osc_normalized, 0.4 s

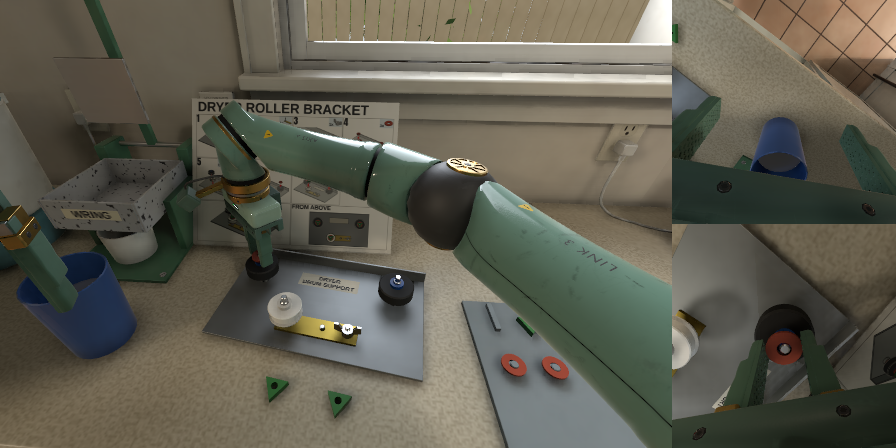R 603 -28 971, 0 0 -100, 94 35 0, 31. L 417 201 1125, 0 0 -100, 0 100 0, 110. Base. Head -18 36. Camera 173 -27 1332, 77 -25 -59, -31 -95 0

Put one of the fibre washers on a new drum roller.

[0.001, 0.003, -0.040, 0.000, 0.000, 0.000, 1.00, 0.000, 0.000, 0.000, 0.000, 0.000, 0.000, -1.00, 0.000, 0.000, 0.000, 0.000, 0.000]
